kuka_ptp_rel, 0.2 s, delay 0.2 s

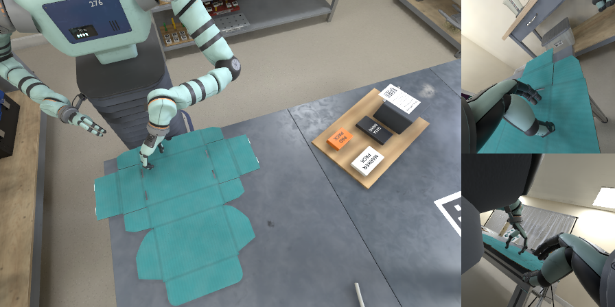R joints -25 38 -28 130 4 10 22, 286 -115 801, 50 63 -59, 66 17 74, 37, tips 13 14 105, 18 64 105, 4 64 105. L joints 39 33 -43 115 61 -84 38, 438 41 783, 0 0 -100, -65 76 0, 47, tips 12 -9 104, 17 -69 105, 3 -69 105. Torso joints 205. Base. Camera 868 176 1483, -46 14 -88, 31 95 -2

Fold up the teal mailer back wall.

R: PTP_REL {A1 -1.16, A2 -1.19, A3 2.28, A4 -0.04, A5 4.31, A6 -0.95, A7 3.90}
R: GRIP(33.1)
R: SET_thumb({thumb_x 0.1, thumb_y -2.0, thumb_z 0.1})
R: SET_index({index_x 0.0, index_y 1.6, index_z 0.1})
R: SET_middle({middle_x 0.0, middle_y -0.2, middle_z 0.4})
L: PTP_REL {A1 0.07, A2 0.04, A3 0.02, A4 0.09, A5 0.11, A6 -0.11, A7 0.11}
L: GRIP(47.9)
